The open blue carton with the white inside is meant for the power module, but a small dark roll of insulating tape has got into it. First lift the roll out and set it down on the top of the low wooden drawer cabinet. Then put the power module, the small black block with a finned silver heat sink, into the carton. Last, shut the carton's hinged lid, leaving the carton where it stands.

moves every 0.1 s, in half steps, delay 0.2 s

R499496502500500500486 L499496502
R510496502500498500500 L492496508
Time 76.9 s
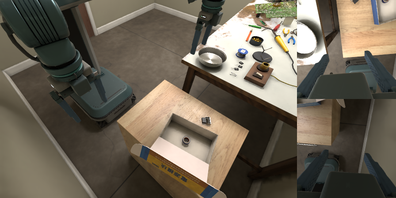C552 R462583307500600500433500426080e446520327 L555583382500600500433500426080e536520400

R529496504499496497500 L479496517
R550496504497492497500 L465496531
R570496504495488496500 L454496541
R586496507495484496500 L446496551
R598496510496482494500 L439496556
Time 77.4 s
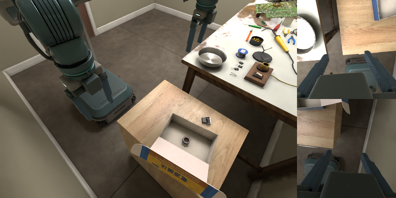C552 R470583307502600499436500423066e451520328 L550583387500600500433500426080e532520403

R594496510496484494500 L435496559
R554496506498490495500 L436496557
R515496504 L453496543
L479496519
R497496501
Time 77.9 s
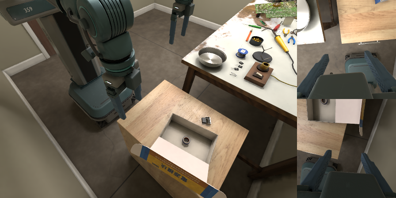C552 R490583308506600496447500415066e469520329 L534583402500600500433500426080e516520418

hold
hold
hold
R516496503500498500500 L488496508
R535496504498494499500 L477496514
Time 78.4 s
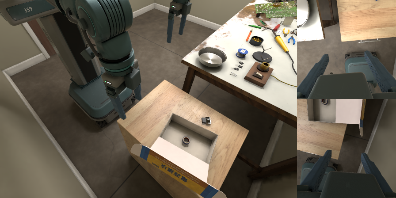C552 R490583308506600496447500415066e469520329 L533583403500600500433500426080e514520420

R555496508497490497500 L467496527
R571494511498488495500 L458496536
R583494510498486495500 L450496546
R587494509496486494500 L446496551
R589494510496484494500 L444496554
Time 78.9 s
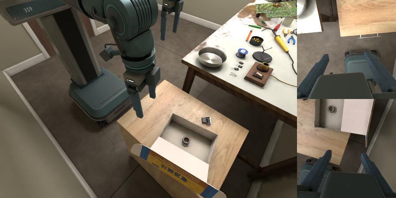C552 R504583310509599496453500411066e478520330 L525583410500600500433500426080e507520425

R593494512499484493500 L444496554
R593494507499484493500 L446496549
R571494507498488495500 L452496540
R532494503 L470496524
L490496509
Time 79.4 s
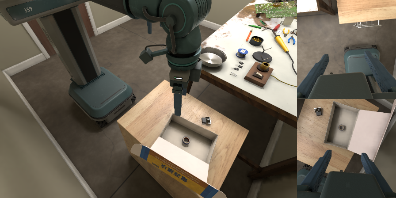C552 R529582311515599495467500406066e498520331 L511583423500600500433500426080e493520439

R497496501
hold
hold
hold
L497496503
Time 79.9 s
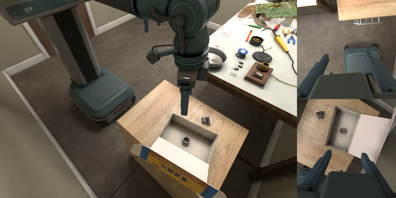C552 R531582312516599495468500405066e502520331 L508583425500600500433500426080e489520442

hold
hold
hold
R516496503499496497500 L491496505
R536494502497490497500 L485496509
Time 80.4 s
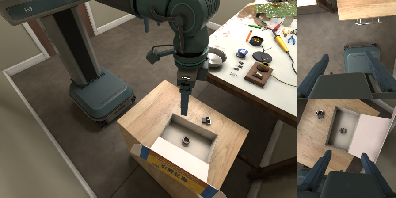C552 R531582312516599495468500405066e501520331 L508583426500600500433500426080e489520442

R548494505498490495500 L481496514
R550494506500490496500 L478498515
R543494507499492497500 L481496514
R534494506499494497500 L487496510
R526494505499496497500 L493496506
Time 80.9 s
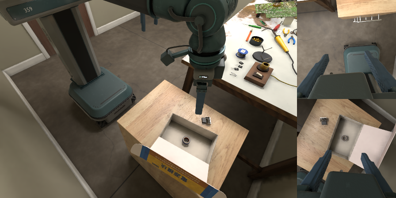C552 R542582312519598495476500403066e509520331 L504583428500600500433500426080e486520445

R518496503
R508496501500498500500
hold
hold
hold
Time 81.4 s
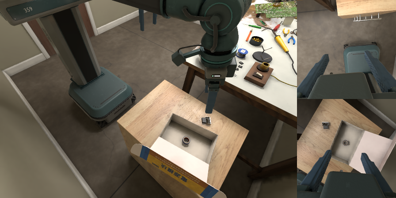C552 R547582313520598495479500402066e514520331 L503583429500600500433500426080e484520446

hold
hold
R497498501 L497500501
R497504501e498510499 L497506501e500510500
R499514502e500518500 L499516502e502518501
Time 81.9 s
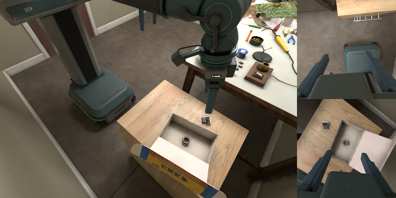C552 R547582313520598495479500402066e514520331 L503583429500600500433500426080e484520446

R500524500e501528498 L499526502e503528499
R499534502e501536498 L497536501e501536498
R497542501e501542498 L498544499e501542498
R497550501e505544498 L500552500e503544499
R500552500e505544498 L499554502e502544501
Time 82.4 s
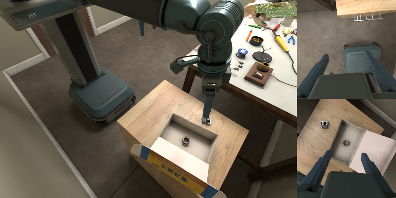C552 R547589313520598495478500402066e514526331 L503590429500600500433500426080e484526446

R499552502e503544499 L497554501e500544500
R499552502e503544499 L497554501e500544500
R497552501e501544498 L499554502e503544499
R498550499e501544498 L499554502e502544501
R498550499e501544498 L498552499e501544498
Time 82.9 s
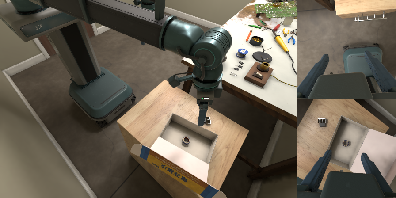C552 R547602313519598496479500402066e515539331 L503603429500600500433500426080e484539446

R499550502e500544500 L498552499e501544498
R499552502e503544499 L499556502e502544501
R499552502e503544499 L499554502e502544501
R500552500e501544498 L499554502e500544500
R497552501e501544498 L497556501e501544498
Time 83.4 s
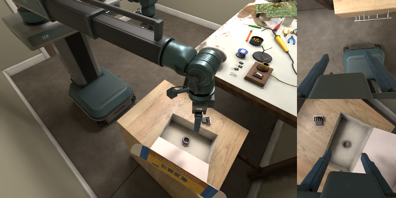C552 R547614313519598496478500402066e515551331 L503615429500600500433500426080e484551446

R497550501e498544499 L497554501e500544500
R497550501e500544500 L498552499e501544498
R500552500e501544498 L500554500e503544499
R500550500e501544498 L499554502e502544501
R499550502e500544500 L499552502e502544501
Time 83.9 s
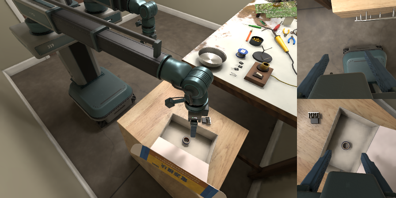C552 R547627313519598495478500402066e515564331 L503628429500600500433500426080e484564446

R497548501e498544499 L498550499e501544498
R499542502e496544500 L498544499e501544498
R500532500e496538500 L499534502e502538501
R498518499e498522499 L499520502e502522501
R497504501
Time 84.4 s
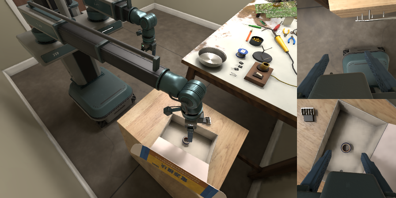C552 R547639313520598495478500402066e514576331 L503640429500600500433500426080e484576446

hold
hold
hold
hold
R500504500e498508499 L499504502e502508501
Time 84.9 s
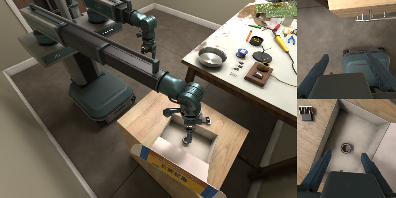C552 R547641313520598495478500402066e514579331 L503642429500600500433500426080e484579446

R500518500e498522499 L499518502e502522501
R498534499e500536500 L500536500e501536498
R497546501e501544498 L498548499e501544498
R499554502e505544498 L498556499e500544500
R499550502e504544500 L499552502e500544500
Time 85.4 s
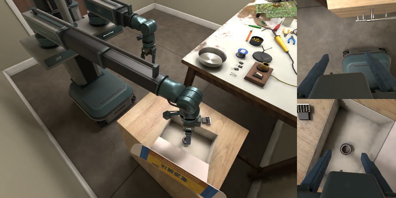C552 R547646313520598495478500402066e514583331 L503648429500600500433500426080e484583446

R500552500e503544499 L499554502e502544501
R498550499e501544498 L499554502e500544500
R498546499e498544499 L498548499e500544500
R499534502e493540501 L498536499e501540498
R499516502e496520500 L500518500
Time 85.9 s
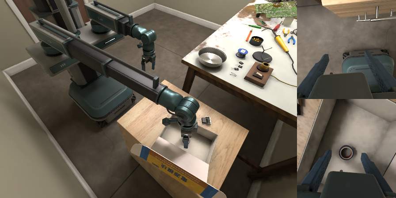C552 R547659313519598495478500402066e515596331 L503660429500600500433500426080e484596446

hold
L499494502
hold
hold
R503496499500500500460
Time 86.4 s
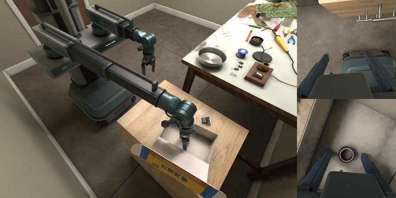C552 R547663313520598495478500402066e514601331 L503664429500600500433500426080e484601446

R504496500500500500460
R503496499500500500460
R500494500
R500494500501500498460
R499494502501500498460
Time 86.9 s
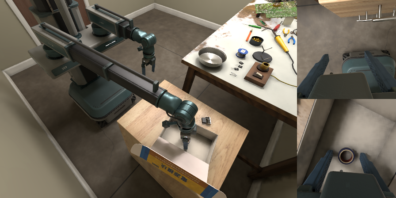C552 R548663313520598495478500402053e515601331 L503664429500600500433500426080e484601446

R497496501500500500465
hold
hold
hold
hold
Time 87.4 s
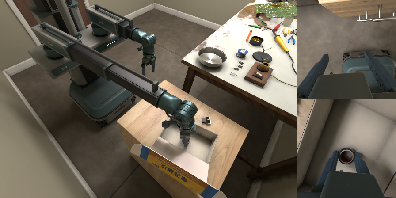C552 R548663313521598496478500402035e515601331 L503664429500600500433500426080e484601446

hold
R500494500
R500486500e502490501 L497488501e500490500
R500470500e502474501 L497472501e500474500
R499454502e499462502 L500456500e500462500
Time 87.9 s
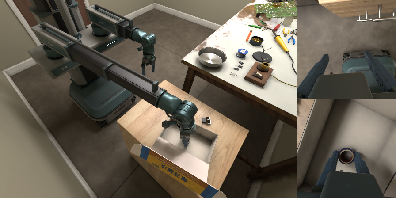C552 R548663313521598496478500402035e515601331 L503664429500600500433500426080e484601446

R499444502e497456503 L500444500e503456499
R499438502e495456502 L499438502e502456501
R498440499e495456502 L499440502e500456500
R498440499e497456501 L498440499e500456500
R500444500e502456501 L498444499e501456498
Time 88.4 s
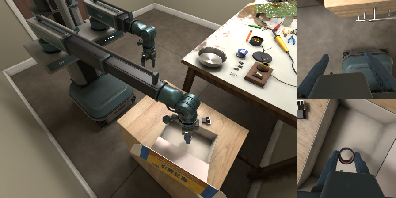C552 R548651313522598495478500402035e514591331 L503653429500600500433500426080e484591446

R499458502e506460501 L499458502e500460500
R499476502e504480500 L499476502
hold
hold
hold
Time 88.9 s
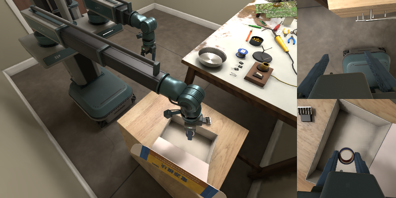C552 R548642313520598496478500402035e515581331 L503644429500600500433500426080e484581446

hold
R498496504
R504496526
R516496574500496500500
R526496627500492500500
